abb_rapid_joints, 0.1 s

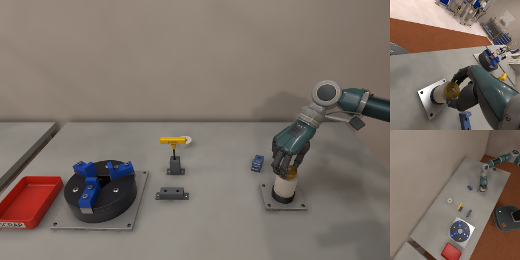R joints 82 73 -80 93 122 -78 -69, 482 -296 118, 0 0 -100, 8 100 0, 39, tips 15 19 125, 24 74 125, 6 73 125, -10 40 66, -21 39 60. Torso joints 633. Base. Camera 213 207 590, 69 -47 -55, -58 -82 -2
MoveAbsJ [82.2,73.0,-79.9,92.7,121.7,-78.0,-69.0], vmax, fine, tool0;
g_MoveTo 39.2;
Set_thumb [15.0,19.2,124.6];
Set_index [23.7,74.1,125.4];
Set_middle [6.0,72.7,125.5];
Set_ring [-9.6,40.4,65.9];
Set_little [-21.0,38.7,59.7];
Set_torso [633.2];
Set_base [0.0,0.0,0.0];

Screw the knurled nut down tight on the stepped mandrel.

MoveAbsJ [81.7,75.5,-79.7,96.1,119.7,-72.6,-61.0], vmax, fine, tool0;
g_MoveTo 21.2;
Set_thumb [19.0,57.2,110.6];
Set_index [21.7,52.1,119.4];
Set_middle [6.0,54.7,117.5];
Set_ring [-9.7,40.4,62.9];
Set_little [-21.0,38.7,57.7];
